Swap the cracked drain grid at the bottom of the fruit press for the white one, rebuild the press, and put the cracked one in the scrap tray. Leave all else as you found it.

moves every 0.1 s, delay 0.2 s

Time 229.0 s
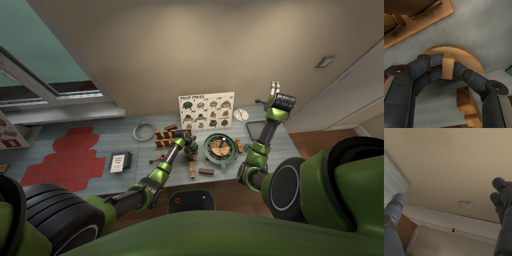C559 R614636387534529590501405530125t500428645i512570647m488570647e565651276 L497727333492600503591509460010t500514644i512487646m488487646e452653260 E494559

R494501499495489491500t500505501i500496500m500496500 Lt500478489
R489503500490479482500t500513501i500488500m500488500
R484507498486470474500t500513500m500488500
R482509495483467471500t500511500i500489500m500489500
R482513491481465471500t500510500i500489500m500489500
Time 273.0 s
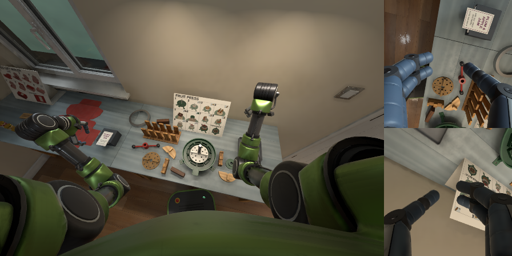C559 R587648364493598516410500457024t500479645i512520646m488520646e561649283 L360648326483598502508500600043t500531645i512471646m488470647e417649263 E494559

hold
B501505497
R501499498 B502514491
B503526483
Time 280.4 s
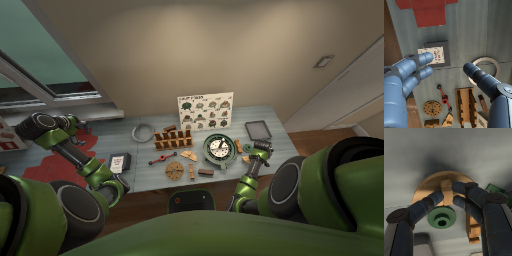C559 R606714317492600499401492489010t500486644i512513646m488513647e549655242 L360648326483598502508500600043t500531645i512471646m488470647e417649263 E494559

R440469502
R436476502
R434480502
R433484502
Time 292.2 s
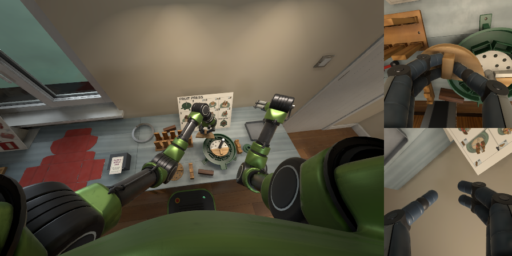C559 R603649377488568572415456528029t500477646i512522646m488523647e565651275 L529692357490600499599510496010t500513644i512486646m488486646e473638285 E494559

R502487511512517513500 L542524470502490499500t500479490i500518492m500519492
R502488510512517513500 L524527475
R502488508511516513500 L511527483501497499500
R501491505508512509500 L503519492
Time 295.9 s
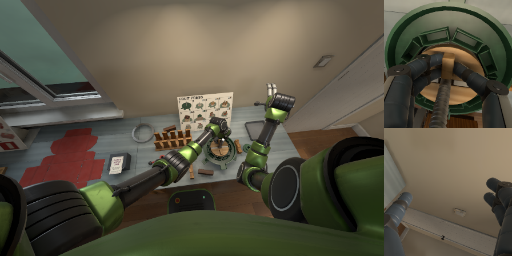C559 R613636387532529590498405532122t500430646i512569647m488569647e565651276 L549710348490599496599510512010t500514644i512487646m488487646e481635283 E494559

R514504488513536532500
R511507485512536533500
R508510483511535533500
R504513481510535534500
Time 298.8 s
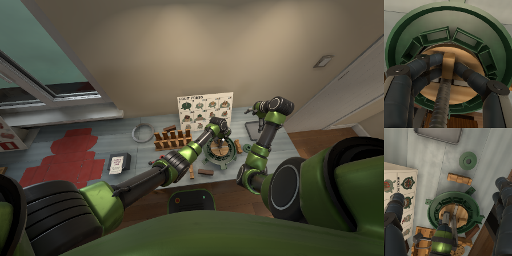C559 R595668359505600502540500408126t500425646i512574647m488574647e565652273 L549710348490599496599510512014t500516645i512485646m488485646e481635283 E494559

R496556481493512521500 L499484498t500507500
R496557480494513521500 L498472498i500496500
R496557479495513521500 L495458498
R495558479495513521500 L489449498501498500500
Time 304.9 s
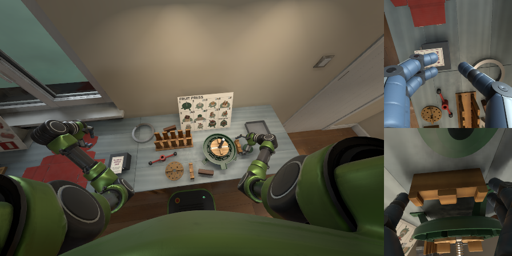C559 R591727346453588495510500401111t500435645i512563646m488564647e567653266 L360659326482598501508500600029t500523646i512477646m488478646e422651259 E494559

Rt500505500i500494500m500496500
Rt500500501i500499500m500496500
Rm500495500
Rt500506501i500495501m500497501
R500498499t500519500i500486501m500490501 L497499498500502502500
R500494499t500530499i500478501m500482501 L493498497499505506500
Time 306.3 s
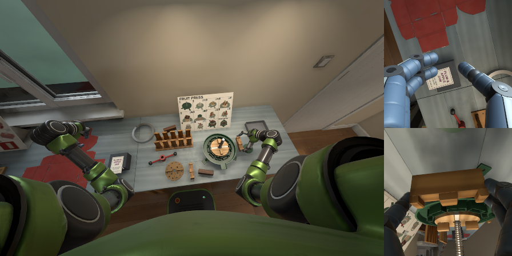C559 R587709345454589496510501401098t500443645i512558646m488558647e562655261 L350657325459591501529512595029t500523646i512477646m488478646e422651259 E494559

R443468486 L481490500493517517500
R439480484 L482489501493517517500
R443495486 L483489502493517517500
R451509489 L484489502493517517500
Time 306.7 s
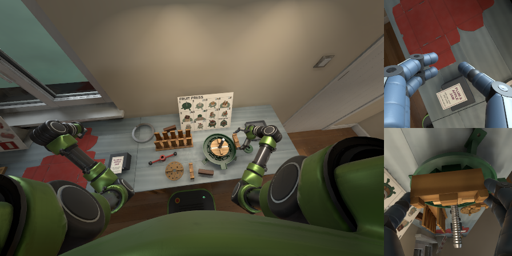C559 R573696342454589495511500401098t500443645i512558646m488558647e555656253 L344654325443582504542525587029t500523646i512477646m488478646e421651259 E494559

R468519494 L486489503492517517500
R483524497 L487489504492516516500
R494520498 L491491503494511512500
hold
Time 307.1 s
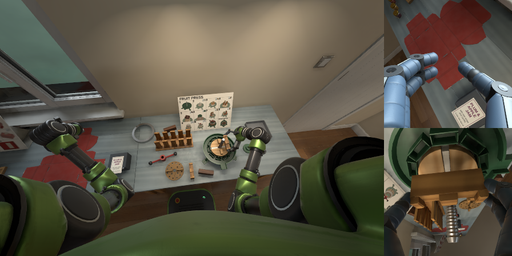C559 R559698339454588495511500401098t500443645i512558646m488558647e552656246 L339651326430571510551540576029t500523646i512477646m488478646e422651259 E494559

hold
L500499499500501501500
R500500499
hold
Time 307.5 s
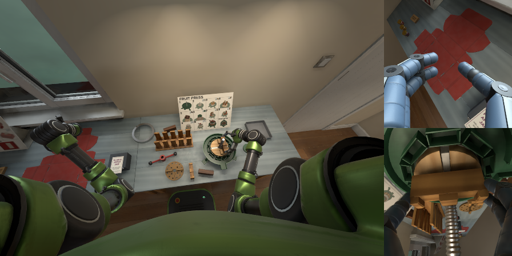C559 R557702339453588495511500401098t500443645i512558646m488558647e551656245 L336649327426566512553547570029t500523646i512477646m488478646e422651259 E494559

hold
R501500500499499504500
R502500500498499508500
R503500500497499512500
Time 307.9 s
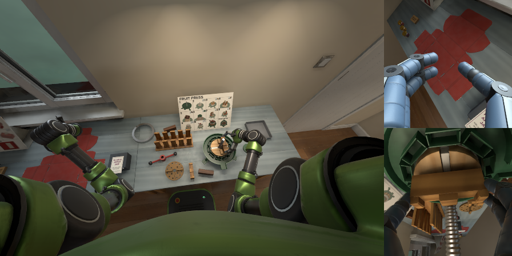C559 R557702339453588495511500401098t500443645i512558646m488558647e552656245 L336649327425565513553547570029t500523646i512477646m488478646e422651259 E494559

R503500500497500512500
R503500499498500509500
R502499499
hold
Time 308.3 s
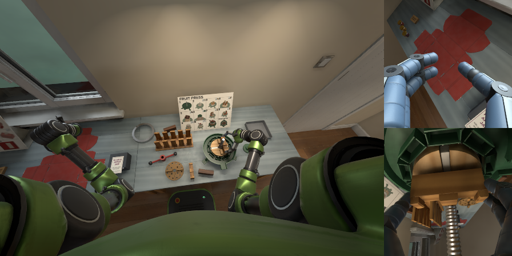C559 R558702339444582492512498401098t500443645i512558646m488558647e553656249 L336649327426566513553547570029t500523646i512477646m488478646e422651259 E494559

R500499499
hold
hold
R501501499500500501500
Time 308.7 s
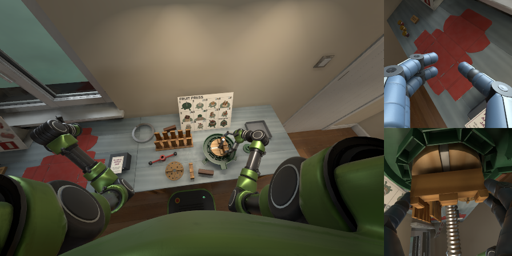C559 R558702339441580491512498401098t500443645i512558646m488558647e554656250 L336649327426566513553547570029t500523646i512477646m488478646e422651259 E494559

R502503498499500502500
R502504498499500503500
R501505498
R501506498
R501507499
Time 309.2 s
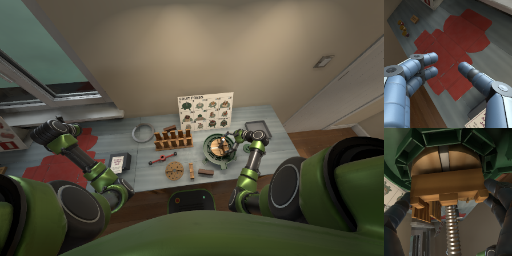C559 R558703339440579491512498401098t500443645i512558646m488558647e554656250 L336649327426566513553547570029t500523646i512477646m488478646e422651259 E494559

R501506499
hold
hold
hold
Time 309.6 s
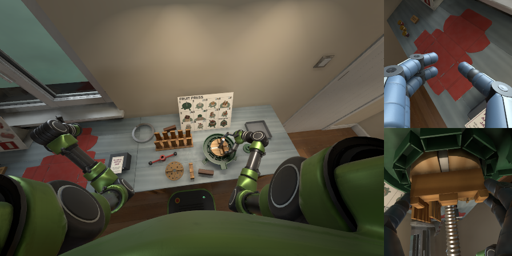C559 R558705339439579490512497401098t500443645i512558646m488558647e554656251 L336649327426566513553547570029t500523646i512477646m488478646e422651259 E494559

hold
Rt500515501i500487501m500488501
R500499499t500501500i500500501m500500501 L501499499
Rt500498500i500501500m500501500
Rt500497500i500503500m500503500
R501498499t500497500i500503500m500503500
R501495499t500492500i500507500m500508500
R501485499t500489500i500510500m500510500
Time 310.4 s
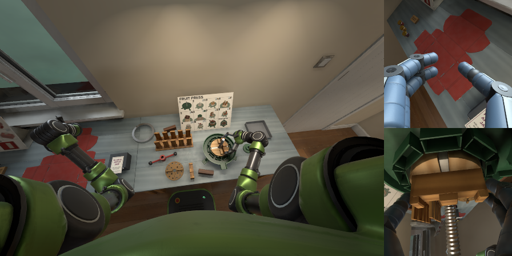C559 R558706339439579490512497401104t500440645i512560646m488561647e554656250 L336649327426566513553547570029t500523646i512477646m488478646e422651259 E494559

R501474499i500507500m500507500
R501464499500499500500
R502458501500498498500
R504454507501495494500
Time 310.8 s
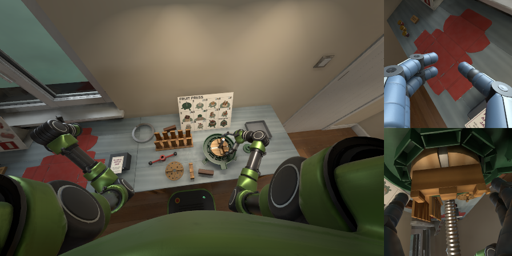C559 R558701339439579491512498401124t500429645i512570646m488571647e554656250 L336649327426566513553547570029t500523646i512477646m488478646e422651259 E494559

R506453514502492489500
R508457520504489485500
R509462524504487482500
R510467525505487481500
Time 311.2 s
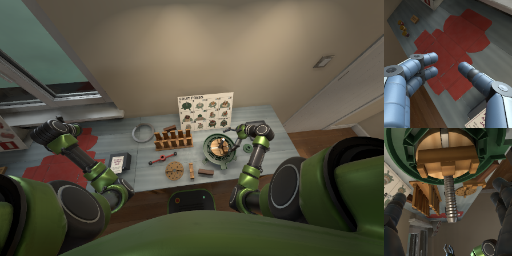C559 R560687341446583489517498402125t500429645i512570646m488571647e556656255 L336649327426565513553547570029t500523646i512477646m488478646e422651259 E494559

R510470525506486480500
R510473524508486480500
R510474523508486481500
R510475523509486481500
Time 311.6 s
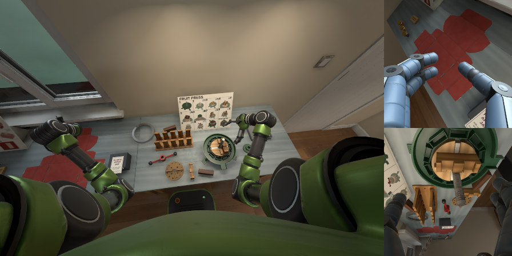C559 R563677349466593487531498405125t500429645i512570646m488571647e559654265 L336649327425565513553547570029t500523646i512477646m488478646e422651259 E494559

R510475524510486482500
R509475524510486482500
R509475523511486482500
R509475523512486483500
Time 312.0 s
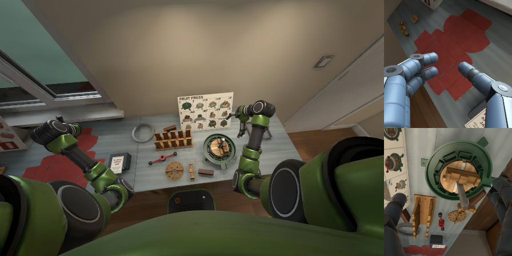C559 R567670357487599493545499411125t500429645i512570646m488571647e560653272 L336649327426566513553547570029t500523646i512477646m488478646e422651259 E494559

R510475522512486483500
R509478520511488486500
R507483516509490489500
R505489510506493493500
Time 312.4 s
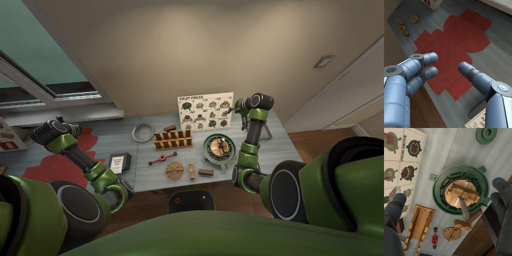C559 R570662364506600504558500418125t500429645i512570646m488571647e560652277 L337649327426566513553547570029t500523646i512477646m488478646e422651258 E494559

hold
R501497501
hold
hold
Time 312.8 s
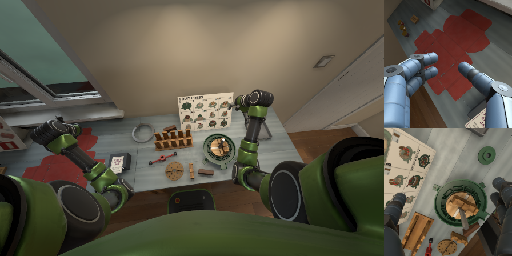C559 R572659368513598511564500423125t500429645i512570646m488571647e560651278 L337649327426566513553547570029t500523646i512477646m488478646e422651258 E494559

hold
R510498504503493492500t500496500i500504500m500503500
R520495510506486484500
R529492516509477475500m500503500
R533489519510472469500
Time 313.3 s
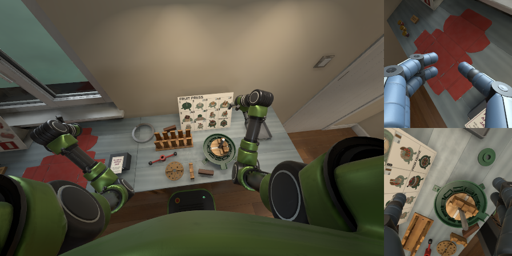C559 R573658369517598513566499425126t500427645i512572646m488572647e560651278 L337649327426566513553547570029t500523646i512477646m488478646e422651258 E494559

R533486521510469466500
R531484521509468465500
R527481522508467464500
R523479522507466464500
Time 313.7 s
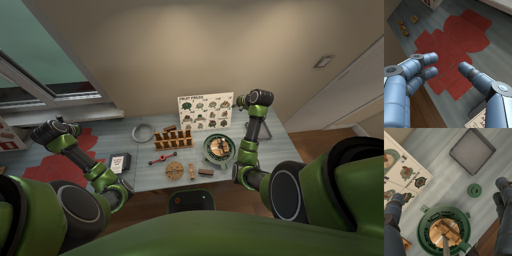C559 R583655375540586531582481446126t500425645i512574646m488574647e560651278 L336649327426566513553547570029t500523646i512477646m488478646e422651258 E494559

R518478522506466464500
R514477522505465464500
R509477520504465464500
R505478519502465464500
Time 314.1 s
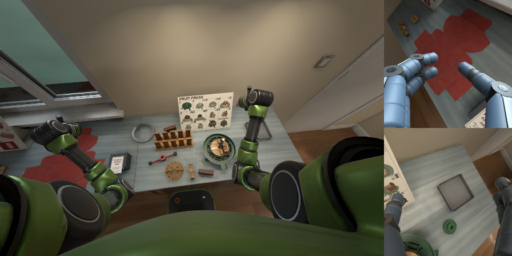C559 R591648383554565554584452474126t500425645i512574646m488574647e560651278 L336649327426566513553547570029t500523646i512477646m488478646e422651258 E494559

R500479517501465465500
R496481516500465465500
R492483515499465465500
R489486513497465465500
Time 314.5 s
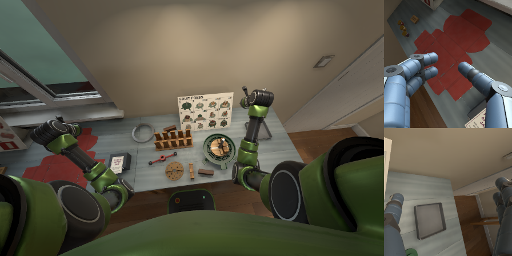C559 R592641390550543575564423502126t500425645i512574646m488574647e560651278 L336649327426566513553547570029t500523646i512477646m488478646e422651258 E494559

R486490510496465465500
R484494508495464465500
R483498505494464466500
R483501502492464466500
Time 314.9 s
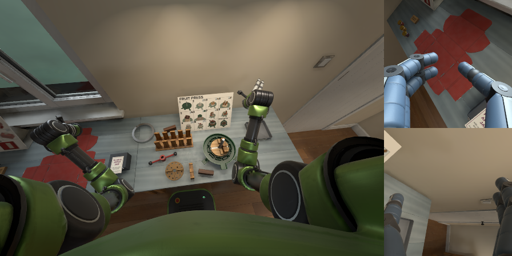C559 R589637395532530590526406522126t500425645i512574646m488574647e560651278 L336649327426566513553547570029t500523646i512477646m488478646e422651258 E494559

R484504498491465466500
R484507495490465467500
R485511492489465467500
R486514489487465468500
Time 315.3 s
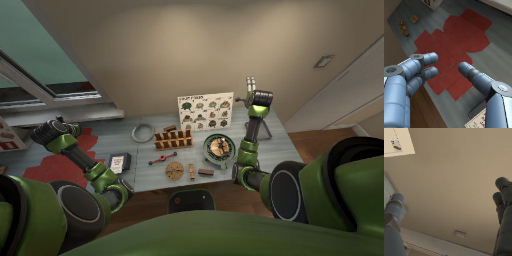C559 R583637396507530595481407531126t500425645i512574646m488574647e560651278 L336649327426566513553547570029t500523646i512477646m488478646e422651258 E494559

R488517485486465468500
R491519482485465468500
R494520479484465468500
R496521477483465469500
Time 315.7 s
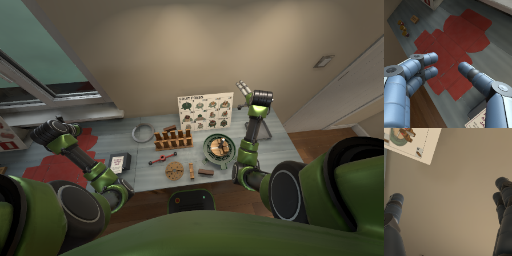C559 R578642393485545588439425527126t500425645i512574646m488574647e560651278 L336649327426566513553547570029t500523646i512477646m488478646e422651258 E494559

R500521474482465469500
R504521472480466470500
R509521469479466470500
R513519467478467470500
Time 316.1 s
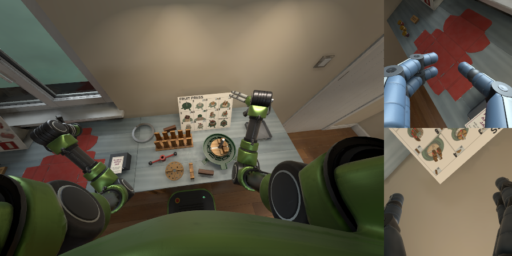C559 R576649385473567570412454510126t500425645i512574646m488574647e560651278 L336649327426566513553547570029t500523646i512477646m488478646e422651258 E494559

R518517465477467471500
R521515464476467472500
R523512466477469474500
R523509469479473477500
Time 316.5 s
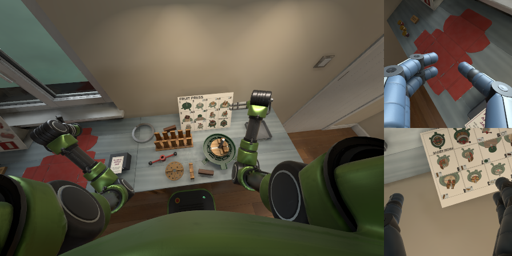C559 R580656375478588542403484483126t500425645i512574646m488574647e560651278 L336649327426566513553547570029t500523646i512477646m488478646e422651258 E494559

R517505478485482484500
hold
hold
R502500498
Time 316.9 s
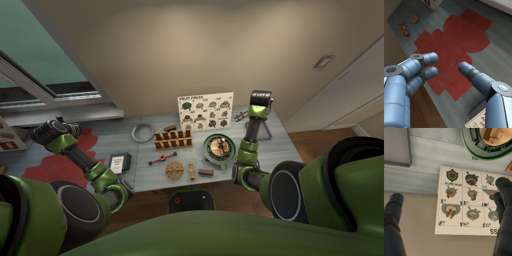C559 R586659366491598518409499459126t500425645i512574646m488574647e560651278 L336649327426566513553547570029t500523646i512477646m488478646e422651258 E494559

hold
hold
hold
hold
R490505492498496499500 L497495500498505504500t500496500i500504500m500504500
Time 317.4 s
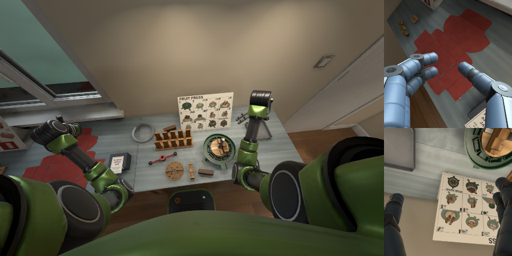C559 R587659365493598516410500457126t500425645i512574646m488574647e560651278 L336649327426566513553547570029t500523646i512477646m488478646e422651258 E494559

R478511484495491497500 L493492502495510509500
R464519473492486495500 L491489503493515513500t500496500
R455524466489482493500 L490489504491517515500t500496499
R449528462488480492500 L491488505491517515500t500491497i500505499m500506498
R447530462488478491500 L492488506490517515500t500500499i500501500m500501500
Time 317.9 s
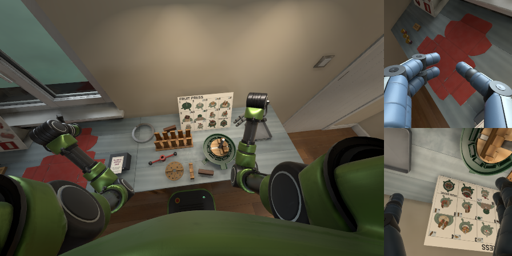C559 R580663360495599510414501449126t500425645i512574646m488574647e556653271 L334647328421559518556555562021t500520646i512481646m488481646e422651258 E494559

R447530462488478491500 L494488508490517515500t500502501
R447529461489478490500 L495489508490517515500i500499501m500498501
R447529461489478489500 L497490508490517515500
R447528461490479489500 L498490508490517515500
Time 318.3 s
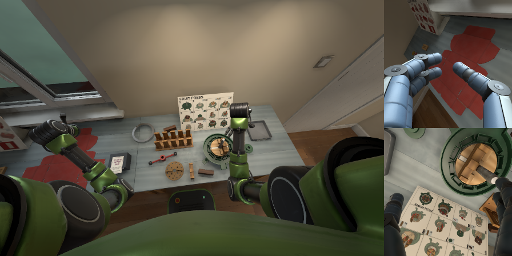C559 R564672349504600497428501431126t500425645i512574646m488574647e553655260 L332643331417549527555570545017t500518645i512483646m488483646e422651259 E494559

R446529461491479488500 L499490508490518514500
R446529460492479488500 L499490508490518514500
R445531459492478487500 L500491507489518514500
R445531458493478487500 L501492507489517514500
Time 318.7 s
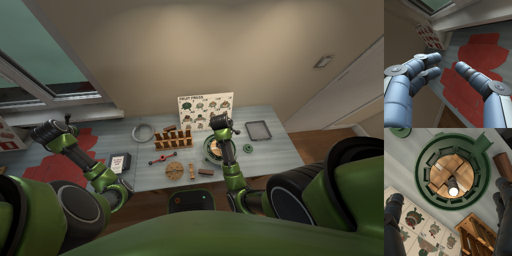C559 R547681337519598489446501416126t500425645i512574646m488574647e553656250 L331640334416539538550582527019t500519646i512482647m488483646e422651259 E494559

R445531458494478487500 L502493507488517513500
R446531458495479487500 L503494508488517513500
R446530459496479487500 L504494507488518513500
R447530459496479486500 L505496507488518513500
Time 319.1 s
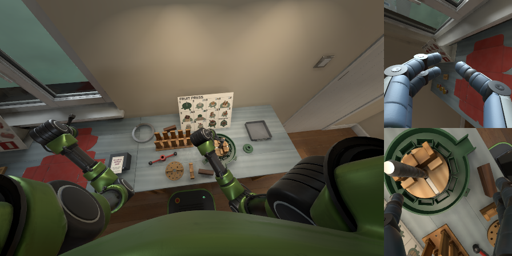C559 R530690324536593488467501405126t500425645i512574646m488574647e556656247 L331638337419532549541591508019t500519646i512482647m488483646e422651259 E494559

R446531459497478486500 L506496507488518512500
R446533458498479486500 L506497506488517512500
R448538460499479486500 L507497506488517512500
R452542463500481488500 L507498505487517512500
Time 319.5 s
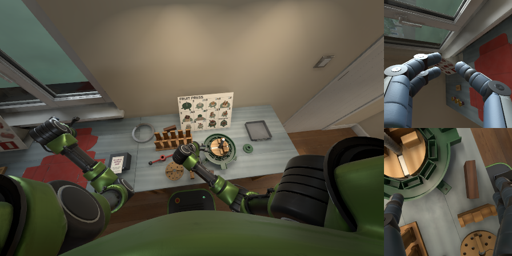C559 R514700312553585496491501400126t500425645i512574646m488574647e554656249 L332636340426529561528595489019t500519646i512482647m488483646e422651259 E494559

R465543472500486491500 L508500505487518511500
R478541481 L508501504487517511500
R490529490 L507501503491512508500
R496517495499499500500
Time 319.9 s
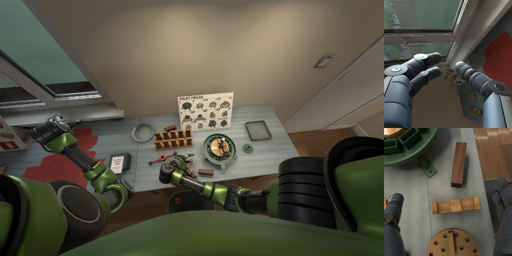C559 R500712302564577507510501401126t500425645i512574646m488574647e546656252 L334636342435529570512595472019t500519646i512482647m488483646e422651259 E494559

L503499500498503502500
hold
hold
hold
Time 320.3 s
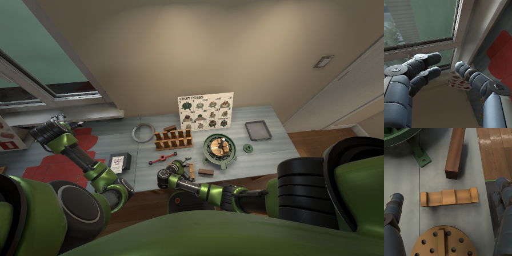C559 R498718300564576508512500401126t500425645i512574646m488574647e544655252 L335637343439530573504594465019t500519646i512482647m488483646e422651259 E494559

R501507500500500501500t500505500i500495500m500496500
R502514501501499501500t500506500i500494500m500495500
R502522501t500506500m500495500
R502525500t500505500i500495500m500496500
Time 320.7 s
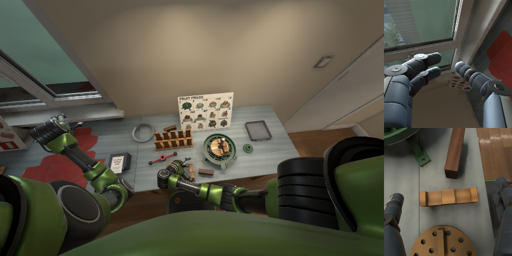C559 R498719300564576507512500401126t500427645i512571647m488572647e544655253 L335637343439530574504594465019t500519646i512482647m488483646e422651259 E494559

R501523500500500501500t500505500i500495500m500496500
R500517499t500505500i500495500m500496500
R500510499t500505500i500495500m500496500
Rt500505500i500495500m500496500
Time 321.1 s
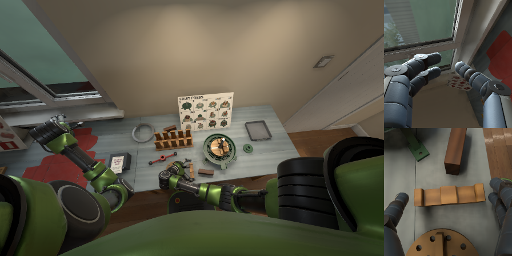C559 R498726301564577508513500401114t500434645i512564647m488566647e542655253 L335637343439530574504594465019t500519646i512482647m488483646e422651259 E494559

Rt500505500i500495500m500496500
Rt500505500i500495500m500496500
Rt500505500i500495500m500496500
Rt500499500i500500501m500496500 L502499499499501500500
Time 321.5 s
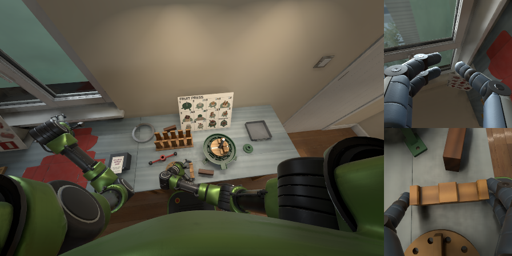C559 R498728301563577508512500401103t500440645i512559646m488561647e542655253 L335637343439530574504594465019t500519646i512482647m488483646e422651259 E494559

R502498499t500499500m500500499 L504500500496505503500
R502494499t500512501i500491501m500494501 L506501501492510506500
R503482500t500524501i500482501m500486502 L509503502488514509500
R505470503t500532499i500475500m500478502 L510504501487517510500
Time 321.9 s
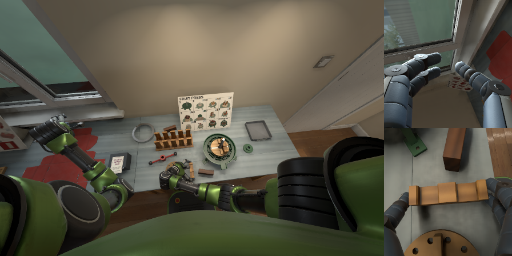C559 R498728301563577508512500401102t500440645i512559647m488559646e542655253 L336637343441531575500593462019t500519646i512482647m488483646e422651259 E494559

R513458510500501500500m500477501 L511505500486518510500
R524452518500502500500i500474500 L511506499486518510500
R536452527500503499500m500476501 L511507499485517510500
R545455534500503499500 L510507498485517510500
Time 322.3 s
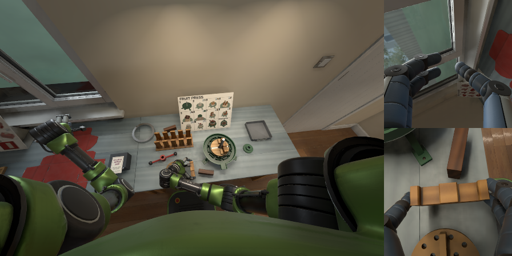C559 R501717303563577508512500401098t500444645i512559647m488559647e547656252 L339639344452536580482585451019t500519646i512482647m488483646e422651259 E494559

R551462540501503499500 L510508497485517509500
R553467542501504499500 L510508496485517509500
R553472544501504499500 L510509495484517508500
R553474545 L510509494484517508500
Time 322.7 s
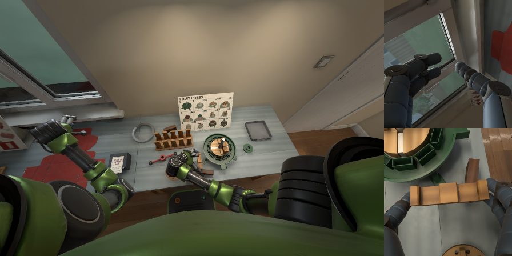C559 R515705314563577505508500400098t500444645i512558647m488559647e555656249 L342642343463545581464574443019t500519646i512482647m488483646e422651259 E494559

R554477545500502499500 L510509493484517508500
R554481544 L509509491484518508500
R548492539501497499500 L509510490484517508500
R540503532501494499500 L508510489484517507500
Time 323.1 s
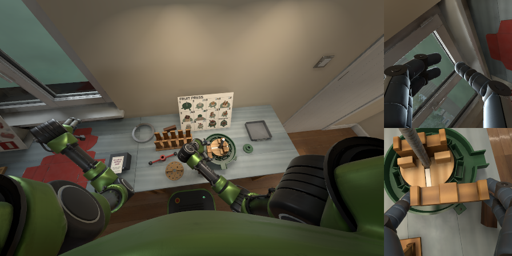C559 R532697328564577502505499400098t500444645i512558647m488559647e556656247 L345645341474556578447560440019t500519646i512482647m488483646e422651259 E494559

R526515521501493499500 L508511488484517507500
R515521511 L507510487484516507500
R506519503501496500500 L506507490488512505500
hold
